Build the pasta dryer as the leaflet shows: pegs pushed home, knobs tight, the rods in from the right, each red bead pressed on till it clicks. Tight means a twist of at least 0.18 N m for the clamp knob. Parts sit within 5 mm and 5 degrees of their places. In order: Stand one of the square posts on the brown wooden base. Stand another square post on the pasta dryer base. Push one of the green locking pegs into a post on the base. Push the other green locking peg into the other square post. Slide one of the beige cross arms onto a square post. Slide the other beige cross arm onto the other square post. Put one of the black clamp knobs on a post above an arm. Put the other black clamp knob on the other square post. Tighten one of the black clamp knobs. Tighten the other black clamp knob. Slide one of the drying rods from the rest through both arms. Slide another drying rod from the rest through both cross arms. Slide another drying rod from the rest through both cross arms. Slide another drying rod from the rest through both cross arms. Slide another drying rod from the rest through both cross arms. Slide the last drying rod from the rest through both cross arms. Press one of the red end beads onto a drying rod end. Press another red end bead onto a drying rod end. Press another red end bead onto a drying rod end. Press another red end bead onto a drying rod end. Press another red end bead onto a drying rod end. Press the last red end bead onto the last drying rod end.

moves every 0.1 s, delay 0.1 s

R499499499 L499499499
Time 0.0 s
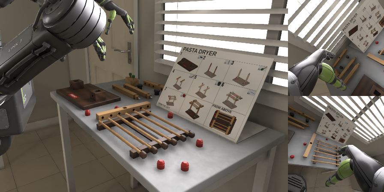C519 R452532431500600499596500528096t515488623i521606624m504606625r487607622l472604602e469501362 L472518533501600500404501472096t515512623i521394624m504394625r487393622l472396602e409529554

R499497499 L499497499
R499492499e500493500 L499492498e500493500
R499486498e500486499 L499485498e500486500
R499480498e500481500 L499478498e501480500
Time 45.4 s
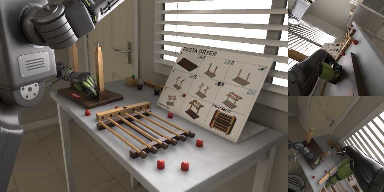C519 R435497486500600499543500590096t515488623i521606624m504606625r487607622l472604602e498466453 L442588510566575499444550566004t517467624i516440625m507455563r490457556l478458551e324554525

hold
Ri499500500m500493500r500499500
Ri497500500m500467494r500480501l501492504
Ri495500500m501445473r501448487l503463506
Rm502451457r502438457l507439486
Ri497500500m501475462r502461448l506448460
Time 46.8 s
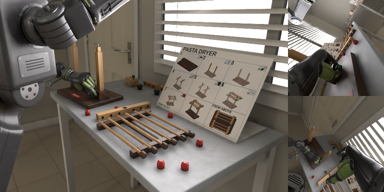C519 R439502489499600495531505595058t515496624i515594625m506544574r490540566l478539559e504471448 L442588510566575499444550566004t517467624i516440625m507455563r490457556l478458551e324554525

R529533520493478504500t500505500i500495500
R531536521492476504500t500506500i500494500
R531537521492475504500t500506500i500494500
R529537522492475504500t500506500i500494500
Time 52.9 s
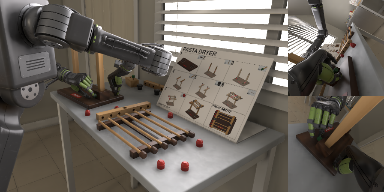C519 R465591525500600500415499553000t511542623i517548625m506545563r490543556l478542551e511537444 L439588507566575499444550566019t515477624i516430625m506457573r490460565l479461559e321554524

hold
Lt500495500i499504500
Lt500494500
L500500499t500494500i500504500
Lt500495500i500505500
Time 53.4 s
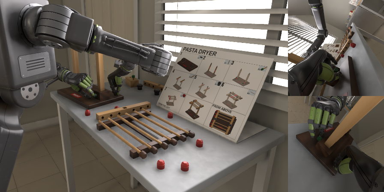C519 R465591525500600500415499553000t511542623i517548625m506545563r490543556l478542551e511537444 L439588507566575499444550566012t515472625i515433625m506457574r490460566l479461560e321554524

L500499499t500495500
L501499500t500495500i500505500
L501499501t500495500i501505500
L502499502t500495500i501505500
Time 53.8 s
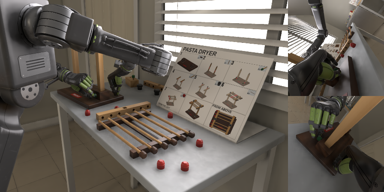C519 R465591525500600500415499553000t511542623i517548625m506545563r490543556l478542551e511537444 L439589507566575499444550566004t515466625i515438625m506457574r490460566l479461560e321554524

L503499502t500495500i501505500
L503499502t500495500i500505500
L502499502t500495500i500505500
Lt499495499i500505500
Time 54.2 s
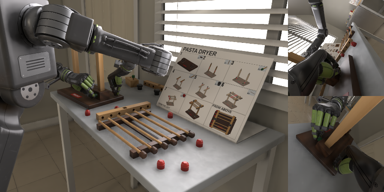C519 R465591525500600500415500553000t511542623i517548625m506545563r490543556l478542551e511537444 L440589508566575499444550566000t516461625i516444626m506457574r490460566l479461560e322554524

L501499501
Lt499490497i501508497m500500499r500500499l500500499
Lt500484494i503514494m500500497r500500497l500500497
Lt500480492i503517492l501500497
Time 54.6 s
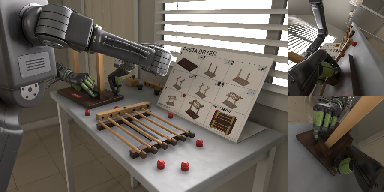C519 R465591525500600500415500553000t511542623i517548625m506545563r490543556l478542551e511537444 L440589508566575499444550566000t517458625i516447626m506457573r490460565l479461559e322554524

Lm500500497r500500497
R499501498t508528486 L500498499m500500497r500500497l501499498
R499492498t506517492i503483491m500500502r500499502l500499501 L494495494501501500500t499482493m500500497r500500497l501500498
R500483500500502501500t504495500i499505500m500500506r500499503l501499503 L487491489503501499500i496515493m500500497r500500497l500500498
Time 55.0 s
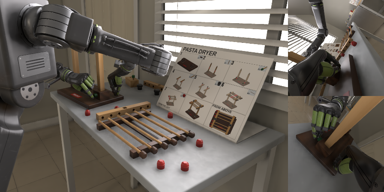C519 R464591525500600500415500553000t511542623i517548625m506545563r490543556l478542551e511536444 L440588508566575499444550566000t518457624i524449625m506457569r490460561l479460556e322553525

R504478508501509505500t504481501i498521502m500497509r500498508l501498507 L484485492510504497500m500500497r500500497l500500498
R507481516500516508500t502481501i498522501m500499508r500499505l500499504 L486481498518508496500m500500497l500500498
R509488522500521511500m500499504 L489480504523510495500m500500497r500499498l500499498
R510493525500524512500i499507499m500500502r500500502l500500502 L491479507525511495500m500499498
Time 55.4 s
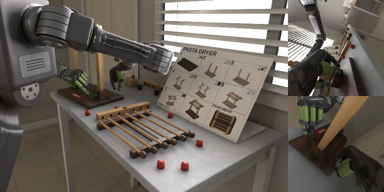C519 R466583530491600501426493567016t515525624i516568626m506543573r490541563l478540557e511535443 L434582507570571508452538579000t516456624i521448626m506457565r490460558l479460553e316547527

R511496525500526512500m500500501e499502501 L492479509526511495500m500499498r500499499l500499499
R510495525501526512500m500501501r500500502e499502501 L492479509526511494500m500499499r499499499l500499499
R510495524501525512500r500500502e498503502 L491479508525511494500l500499499
R510496524501525512500l500499501 L490479508525511494500r500499499
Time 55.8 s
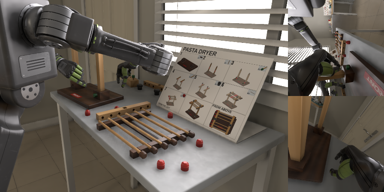C519 R471581542473596507458482589021t515521624i515572625m506543574r490541565l478540559e511536444 L431573511578559521469507595000t516456624i521448626m506455563r490459557l478459552e313540529

R510496524500525512500r500499501 L491479509526511494500r500499499
R510496524500525512500 L491480510526511495500r500498499
R509496524501525512500l501500500 L491480510525511495500
R509496524501526512500 L491480510525511494500
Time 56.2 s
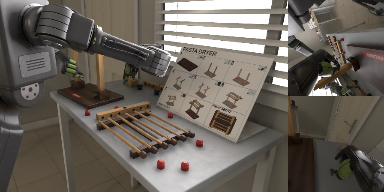C519 R475580553461590519498478598021t515521624i515572625m506544574r490540566l478539559e509538446 L428563516586543527484472595000t516456624i521448626m506455563r490457556l478458551e309533530

R509496524500525512500 L492480510525511495500
R509495524500525512500 L491481510525511495500
R509496524501526512500 L491481511526512495500
R509496523501526512500 L491482511526512496500
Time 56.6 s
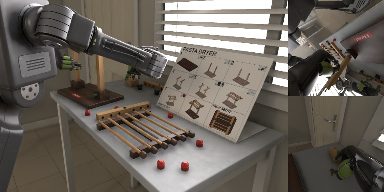C519 R479578565455582535537482591021t515521624i515572625m506544574r490540566l479539559e505542450 L424554521594525524496439579000t516456624i521448626m506455563r490457556l478458551e304529529

R509496523500526512500 L492481511525513497500
R508496523500525512500 L492482511525513498500
R507497521500524512500 L492483513525513498500
R506497518500522510500 L492484512525513498500
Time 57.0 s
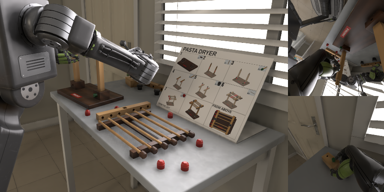C519 R482576576456573552570492571021t515521624i515572625m506544574r490540566l479539559e496548458 L421546526598513512506414550000t516456624i521448626m506455563r490457556l478458551e301524528

R505497514500516507500 L492484512525513499500
R503498509500511505500 L492484512525514500500
R502498504 L492484512525514501500
L493485512524513501500
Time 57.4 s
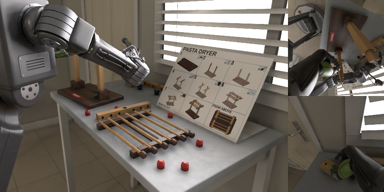C519 R484575582461569561584501554021t515521624i515572625m506544574r490540566l479539559e491550463 L417540531599511496511401513000t516456624i521448626m506455563r490457556l478458551e299520528

L493484513525513501500
L493485513525514501500
L493485512525514501500e497490499
Re501497501 L493485512525514502500
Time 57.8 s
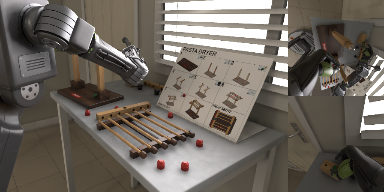C519 R485575582461569561584500554021t515521624i515572625m506544574r490540566l479539559e491550463 L414534537597517480511404474000t516456624i521448626m506455563r490457556l478458551e297517527

L493485512525514502500
L493484512525514502500
L493486512525514503500
L493486512525513504500
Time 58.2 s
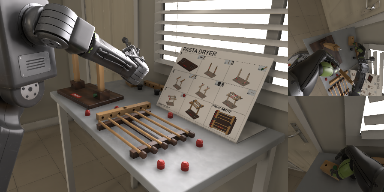C519 R484575582461569561584500554021t515521624i515572625m506544574r490540566l479539559e491549463 L410528542590530468505421439000t516456624i521448626m506455563r490457556l478458551e295513526

L493486511524513505500
L493487511524514505500
L493488511524514506500
L493489510524513507500
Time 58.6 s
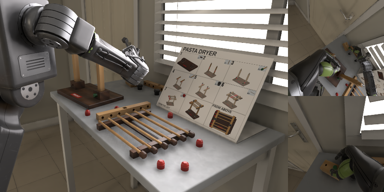C519 R484575582461569561584500554021t515521624i515572625m506544574r490540566l479539559e491549463 L406523548580548465494448415000t516456624i521448626m506455563r490457556l478458551e295512526

L494490510524513508500
L494491510524513509500
L494491510524512509500
L494492509524511510500
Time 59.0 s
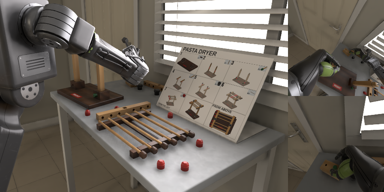C519 R484575582461569561584500554021t515521624i515572625m506544574r490540566l479539559e491549463 L403520553566570472480480404000t516456624i521448626m506455563r490457556l478458551e295510526

L494492509524512510500
L493493509524512510500
L493494509524511510500
L494494508524511511500
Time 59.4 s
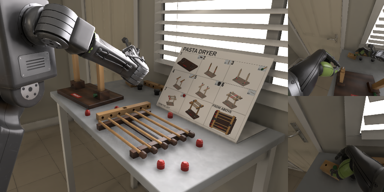C519 R484575582461569561584500554021t515521624i515572625m506544574r490540566l479539559e491549463 L399518559551586490464510407000t516456624i521448626m506455563r490457556l478458551e295508526

L494494508524511511500
L493494508524511510500
L494495507522511510500
L494496506519510509500
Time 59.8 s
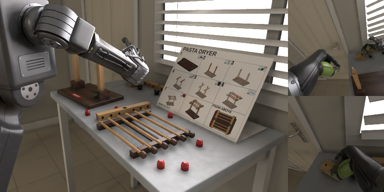C519 R484575582461569561584500554021t515521624i515572625m506544574r490540566l479539559e491549463 L395516564536592515446534423000t516456624i521448626m506455563r490457556l478458551e293508525

L496497505515507507500
L498498503510505504500
L499498501505502502500
hold
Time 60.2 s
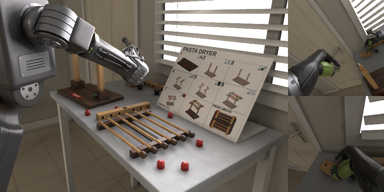C519 R484575582461569561584500554021t515521624i515572625m506544574r490540566l479539559e491549463 L393515567530591529435542437000t516456624i521448626m506455563r490457556l478458551e292508523

L500499498500500500500
hold
R500500498
R499507499
R499515500
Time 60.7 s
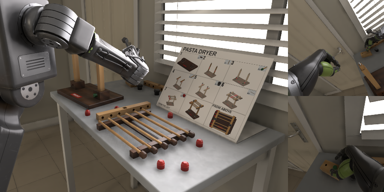C519 R484576582461569561584500554021t515521624i515572625m506544574r490540566l479539559e491549463 L393515567530591530435542437000t516456624i521448626m506455563r490457556l478458551e292508523

R499517500
R500516499
R500509498
hold
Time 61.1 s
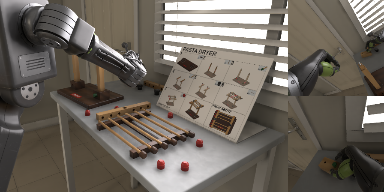C519 R484583583461569560584501554021t515521624i515572625m506544574r490540566l479539559e488552463 L393515567530591530435542437000t516456624i521448626m506455563r490457556l478458551e292508523

hold
hold
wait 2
Rt500511500i500489500
Rt500512500
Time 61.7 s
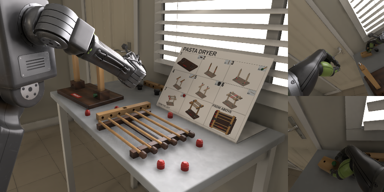C519 R484583583461569561584500554018t515524624i515570625m506544574r490540566l479539559e488552463 L393515567530591530435542437000t516456624i521448626m506455563r490457556l478458551e292508523

Rt500511500i501488500
Rt500502499i500497499
Rt500506498i501492498m500500498r500500498l500500499
Rt501513495i502487495m500500497r500500497l500500497
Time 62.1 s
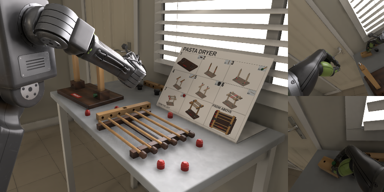C519 R484583583461569561584500554006t515532624i515561625m506544574r490540566l479539559e488552463 L393515567530591530435542437000t516456624i521448626m506455563r490457556l478458551e292508523

Rt502516495i503485495m500500497r500500497
Rt502516495m500500497r500500497l501501497
R500496499m500500497r500500497
R501490499i502485495m500500497r500500497l501501498
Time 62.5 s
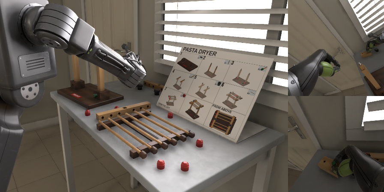C519 R484583583461569561584500554004t515533624i517560625m506544570r490540562l479540555e488552463 L393515567530591530435542437000t516456624i521448626m506455563r490457556l478458551e292508523

R501485498m500500497r500500497l500500498
R501485498
R500489498m500500497r500501497l500500498
R500494498
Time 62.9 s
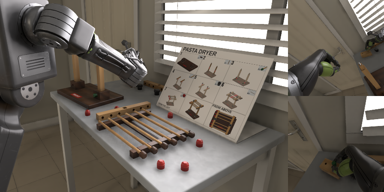C519 R484578583461569561584500554004t515533624i517560625m506544566r490540558l479540553e490550463 L393515567530591530435542437000t516456624i521448626m506455563r490457556l478458551e292508523

Rm500500497l500501498
hold
R501499499m500501498r499501499l500501499
hold
hold
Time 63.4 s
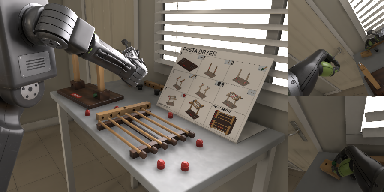C519 R484577583461569561584500554004t515533624i517560625m506545563r490541557l478541551e490550463 L393515567530591530435542437000t516456624i521448626m506455563r490457556l478458551e292508523

R500489498t503515495r500502499
R500478497e506491501
R498467493501498499500e512488497
R494462486502495498500e516489491
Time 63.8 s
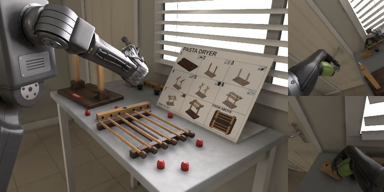C519 R484571582461569561584500554004t516533624i517560625m506545563r490543556l478541551e493547462 L393515567530591530435542437000t516456624i521448626m506455563r490457556l478458551e292508523

R489462475504490496500e521493481
R485462466505486494500e524494474
R482464462505485494500e524493471
R481465462506484494500e523489472
